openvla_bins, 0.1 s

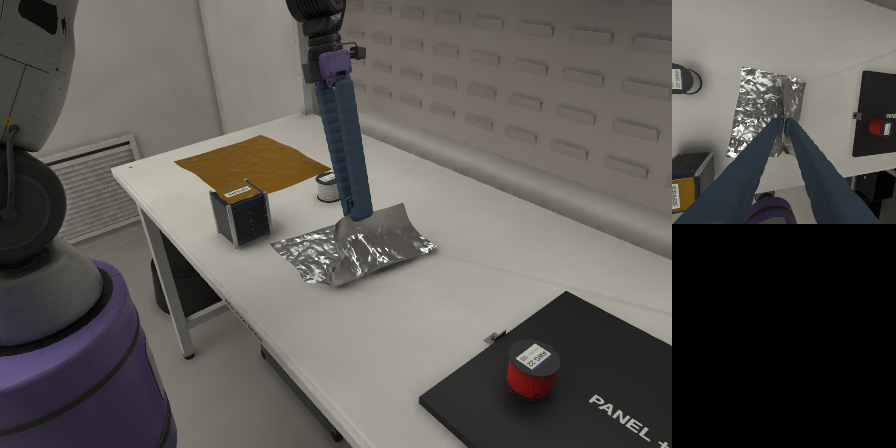R 43 -35 1031, 20 93 31, 49 18 -85, 2. Camera 626, -6 -85 -52

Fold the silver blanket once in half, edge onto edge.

121 125 140 118 133 123 0
